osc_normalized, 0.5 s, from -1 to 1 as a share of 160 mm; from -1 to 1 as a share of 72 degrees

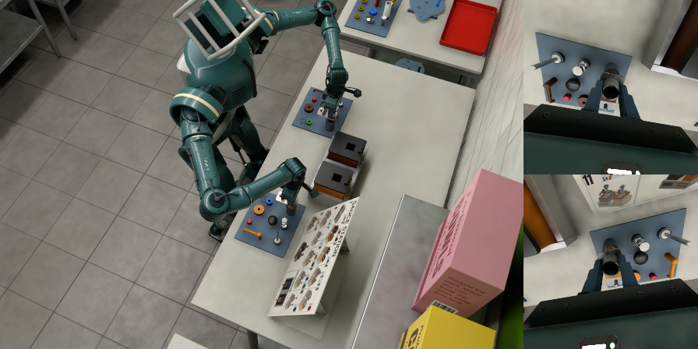R 404 -225 113, 0 0 -100, 0 -100 0, 28. L 402 207 115, 0 0 -100, 0 -100 0, 28. Base. Camera 664 -1018 1679, -22 46 -86, 91 41 -2

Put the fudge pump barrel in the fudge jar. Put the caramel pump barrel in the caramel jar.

[-0.003, 0.000, 0.268, 0.000, 0.000, 0.000, 1.00, 0.001, -0.005, 0.411, 0.000, 0.000, 0.000, 1.00, 0.000, 0.000, 0.000]
